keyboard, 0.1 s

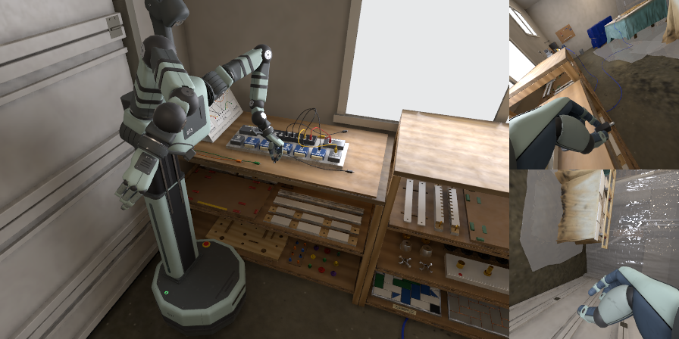R -291 468 547, -64 77 -3, 5 0 -100, 11, tips 13 22 104, 13 56 105, 6 37 62, -8 34 55. L 73 868 1294, -9 95 -31, -95 1 31, 2, tips 14 -29 104, 13 -50 105, 5 -38 53, -9 -36 47. Base. Camera 996, -2 58 81, 100 3 0

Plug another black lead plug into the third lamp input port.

R> x1 L> a7 f1 w14 x2
